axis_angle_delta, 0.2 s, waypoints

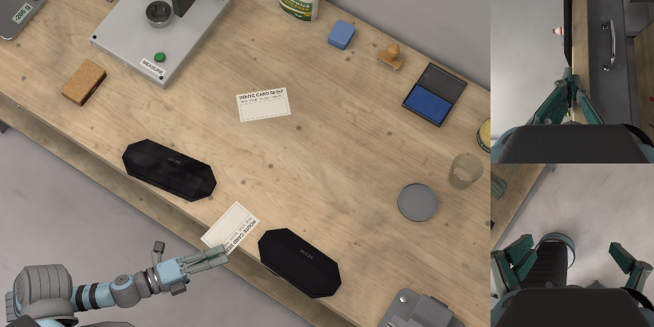R 552 -212 919, 0 0 -100, 0 -100 0, 120. L 397 274 901, 98 17 -1, -1 0 -100, 0. Camera 400 -216 2759, 5 35 -93, 98 -19 -2

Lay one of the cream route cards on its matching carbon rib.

right position: 0.0 0.0 0.0
left position: 0.1 -0.1 0.6
